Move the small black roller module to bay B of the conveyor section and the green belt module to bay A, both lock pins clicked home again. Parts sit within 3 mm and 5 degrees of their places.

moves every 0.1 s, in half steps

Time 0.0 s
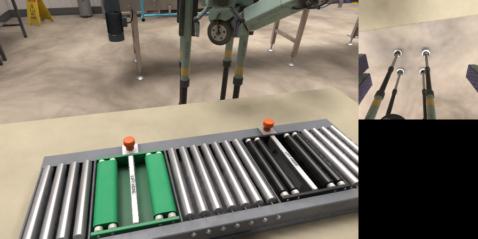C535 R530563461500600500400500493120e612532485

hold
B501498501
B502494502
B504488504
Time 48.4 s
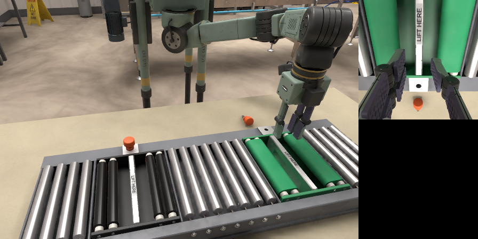C535 R564592375499600505402500479035e573552458

R477500616518500504500
R476500614518500504500
R475500612519500506500e521472575
R477516607522500507500e515472567
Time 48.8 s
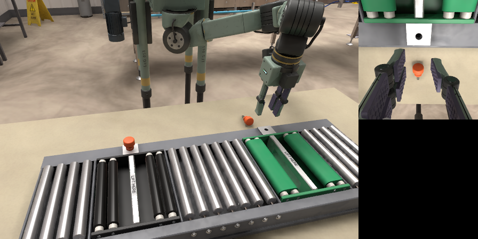C535 R559592398497599517402500479035e580549475

R481542598523500506500
R487562570523500506500
R494568535521500505500
R497552511514500504500
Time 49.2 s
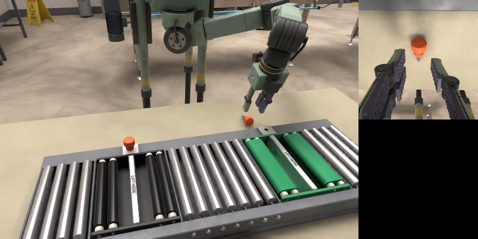C535 R556603413494595531402500479035e583551481

R498526501
R500506500503500501500
hold
hold
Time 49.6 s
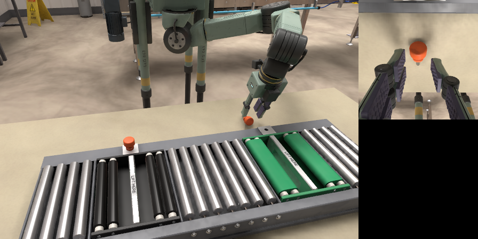C535 R556606413493594534402500479035e583553480

hold
hold
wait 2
R500522500500500500515e498492501
R500542500500502500500e496486502
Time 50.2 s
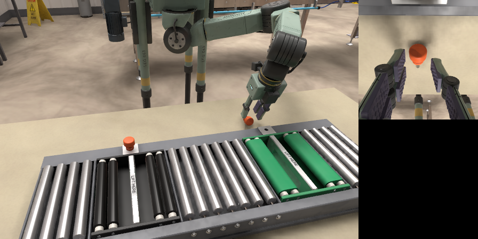C535 R556609413493594534402500479036e583553480

R501544502e498492501
R500532500
R500516500
hold
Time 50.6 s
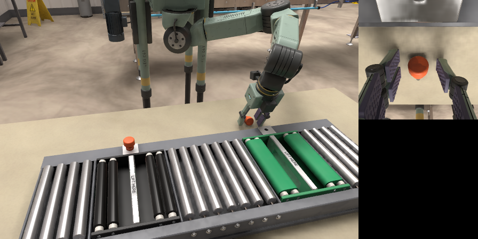C535 R556615413493594534402500480050e583553480

R500500500
hold
R500500500500500500466
hold
hold
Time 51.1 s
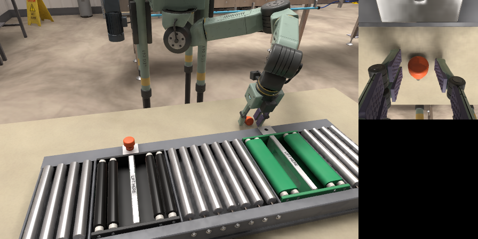C535 R556615413493594534402500480045e583553480

hold
hold
hold
hold
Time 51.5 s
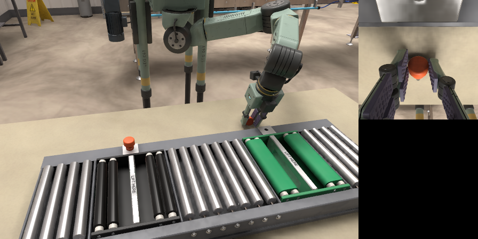C535 R556615413493594534402500480027e583553480

hold
R500496500
R500480500495500498500
R501464497487500498500
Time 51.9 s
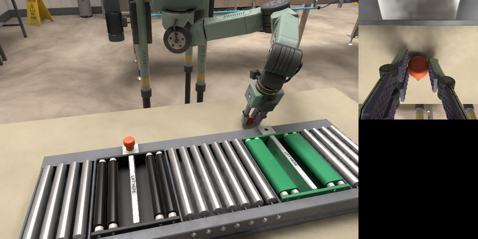C535 R556613413493594533402500480027e583552480

R501454497478500496500
R501454497469500493500
R501454497465498494500
R501456497463498494500
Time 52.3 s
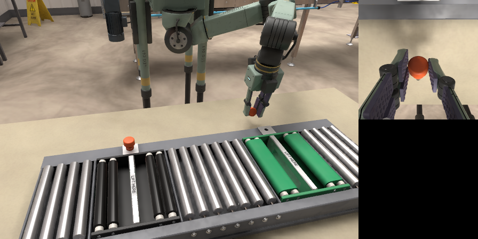C535 R556605413497599516402501480026e584547491

R502460495463500494500
R503464492464500492500
R502468487465500494500e500496556
R503470485465500494500e500502552
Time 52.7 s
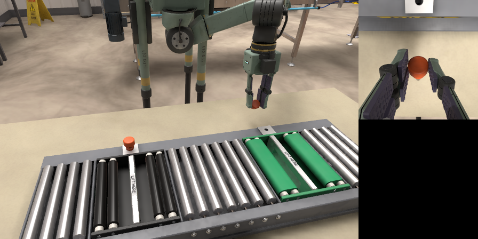C535 R556596411503599486402500479026e584546504

R504474482465500494500
R503476480464500492500
R504480478462500493500
R505484475463500494500
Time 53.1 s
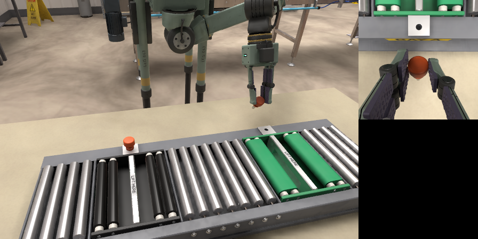C535 R557590407509592461402500479026e584549513

R507488471463500494500
R508490469464500492500
R507492467464500492500
R507494467464500492500
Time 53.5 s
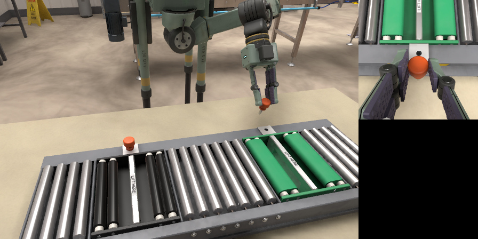C535 R559588400514578439402500479027e586556520

R507496467463500494500
R506498468465500494500
R505510475472500494500
R502522483482500496500
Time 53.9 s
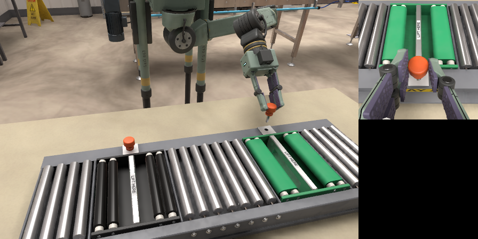C535 R560588394517561422402500479027e587565523

R501518493490500498500
R501508497
hold
hold
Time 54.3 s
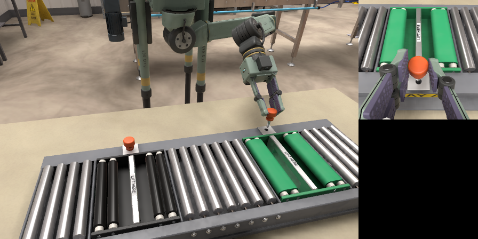C535 R560591393517557420402500479027e587569523

R500508500
R499518503
R499524503
R498524501
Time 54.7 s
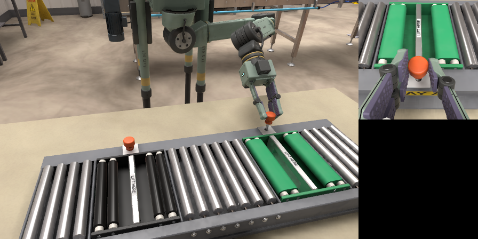C535 R560594393517557420402500479027e587571523

R500526500
R500530500
R500536500502500499500
R500536500
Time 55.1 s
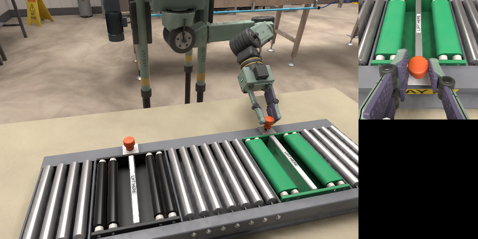C535 R560599393518556419402501479027e587575524

R499532498
hold
R500506500
R500498500
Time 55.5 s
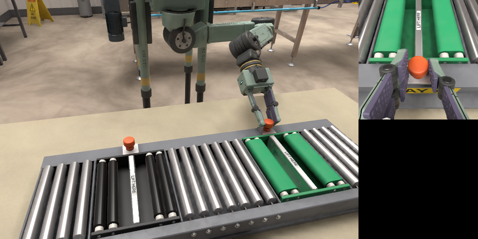C535 R560600393518556419402501479027e587576524

R500496500
hold
hold
R498496501500500500523
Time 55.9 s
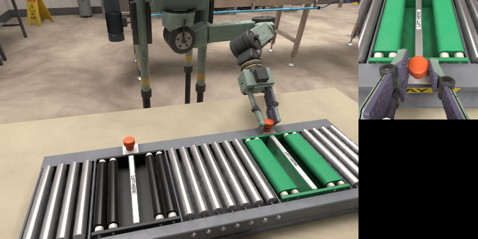C535 R560600393518557420402501479027e587574523

hold
hold
R501500502
hold
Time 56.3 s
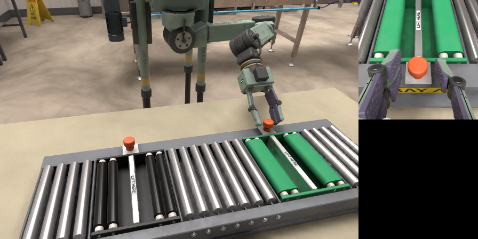C535 R560599393518557420402501479050e587574523

hold
R499494507503500501500
R498484517510500502500
R494470532518500504500
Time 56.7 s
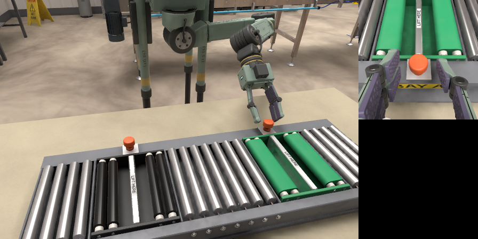C535 R560597395517561423402501479050e587571524

R493458547526500507500
R490452555531500507500
R488448558532500506500
R487450557531500507500
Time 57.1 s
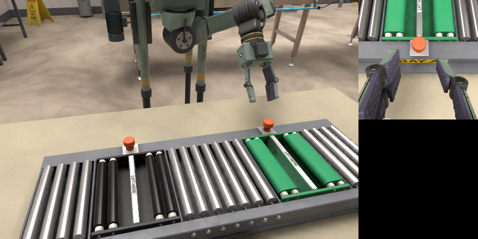C535 R557586407514577437402501479050e584556527

R489450556531500508500
R489456549529500507500
R491466539523502506500
R494478523515502503500
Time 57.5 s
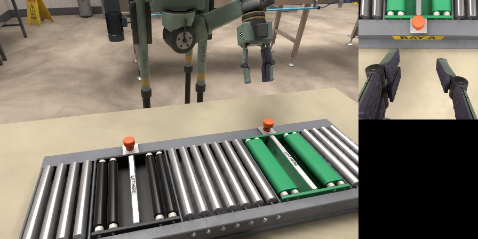C535 R555578417510587452402500479050e581547528

hold
hold
hold
R501500502
